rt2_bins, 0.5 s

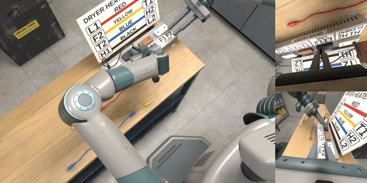R 595 -314 113, 15 83 -53, 98 -18 0, 28. L 650 -122 90, 70 -16 -70, 22 98 0, 11. Base. Camera 248 229 1008, 25 -23 -94, -68 -73 0

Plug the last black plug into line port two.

0 128 128 128 128 128 128 200 128 128 134 128 128 128 255 128 128 128
